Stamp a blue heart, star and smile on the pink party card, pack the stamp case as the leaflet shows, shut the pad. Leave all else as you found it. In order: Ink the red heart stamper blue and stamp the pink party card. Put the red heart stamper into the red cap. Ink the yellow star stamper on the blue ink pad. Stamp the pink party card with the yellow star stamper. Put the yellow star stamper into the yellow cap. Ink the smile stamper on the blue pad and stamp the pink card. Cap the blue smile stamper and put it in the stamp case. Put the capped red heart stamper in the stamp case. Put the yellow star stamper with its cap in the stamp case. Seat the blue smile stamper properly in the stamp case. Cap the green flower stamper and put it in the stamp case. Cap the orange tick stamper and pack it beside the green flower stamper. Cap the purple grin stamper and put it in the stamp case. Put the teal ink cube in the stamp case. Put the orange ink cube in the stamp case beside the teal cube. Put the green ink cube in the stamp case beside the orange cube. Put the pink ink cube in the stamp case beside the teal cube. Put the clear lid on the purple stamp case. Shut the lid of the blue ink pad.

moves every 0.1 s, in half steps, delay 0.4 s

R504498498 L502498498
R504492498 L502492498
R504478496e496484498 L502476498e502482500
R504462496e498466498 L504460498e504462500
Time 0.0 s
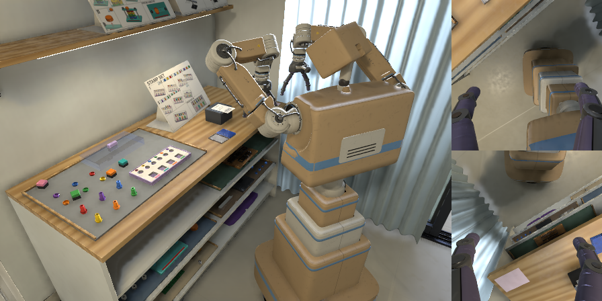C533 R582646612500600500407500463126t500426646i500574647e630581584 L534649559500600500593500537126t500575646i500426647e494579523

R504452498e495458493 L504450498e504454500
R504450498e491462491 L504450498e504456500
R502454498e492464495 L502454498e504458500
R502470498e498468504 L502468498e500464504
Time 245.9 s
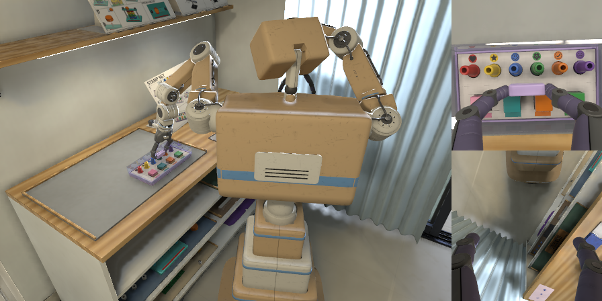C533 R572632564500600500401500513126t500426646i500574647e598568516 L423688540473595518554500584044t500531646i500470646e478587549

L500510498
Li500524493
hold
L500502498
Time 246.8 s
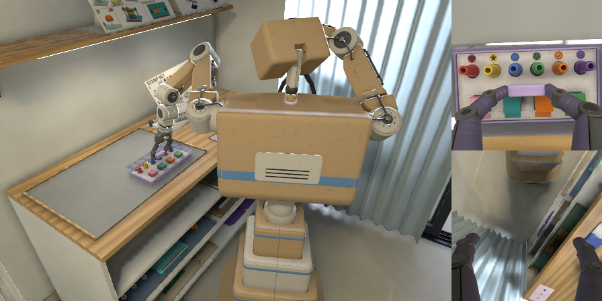C533 R572632564500600500401500513126t500426646i500574647e598568516 L423689540473595518554500584044t500530645i500470646e478587549

Lt500496499i500507499
Lt500501500i500499500
Lt500503500i500497500
Lt500504500i500495500
Lt500507500i500492500
hold
Li500496500
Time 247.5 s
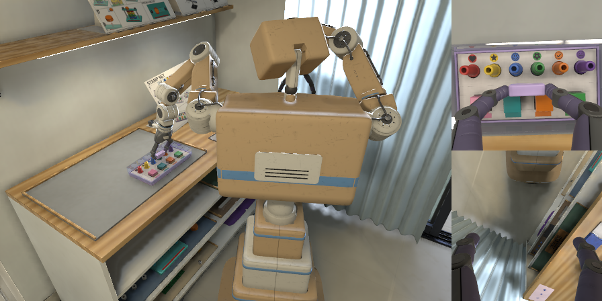C533 R572632564500600500401500513126t500426646i500574647e598568516 L423689540473595518554500584047t500533645i500469646e478587549

L502494498
L502484498
L500470498
L500460500
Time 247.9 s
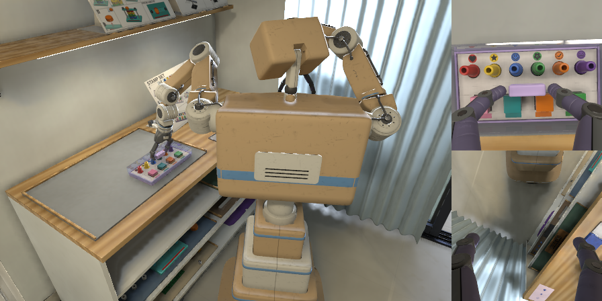C533 R572632564500600500401500513126t500426646i500574647e598568516 L423689540473595518554500584061t500539645i500462646e478587549

L502458502500498500500t500501501i500499501e516464480
L502468504502490498500e516474486
L501480506507480495500t500502500i500497500
L501488510509472493500t500502500i500498500
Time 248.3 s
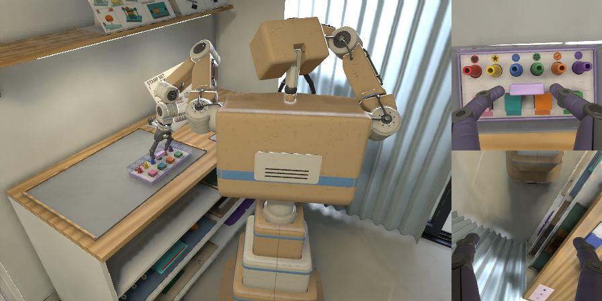C533 R572632564500600500401500513126t500426646i500574647e598568516 L423685540473595518554500584062t500540645i500461646e479583547

L501492510511468493500t500503500i500497500
L501494510511468493500
L501496510511466491500t500503500i500496500
L501496512511466491500
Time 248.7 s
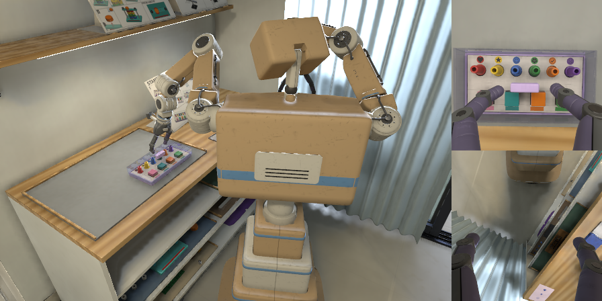C533 R572632564500600500401500513126t500426646i500574647e598568516 L423679542473595518545496589065t500541646i500459647e481578545

L501496512511466491500t500504500i500496500
L503498512511466491500
L503498512511466491500t500504500i500496500
L501496512511468491500
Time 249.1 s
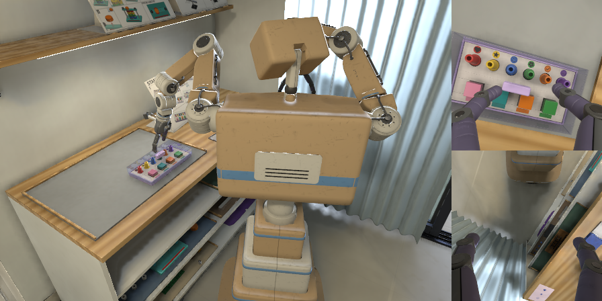C533 R572632564500600500401500513126t500426646i500574647e598568516 L423679545475595519520486597071t500544646i500456647e481578545

L501496512509468493500t500503500i500496500
L501496514511466493500e502498498
L503496512511466491500t500503500i500497500
L503496512511466491500
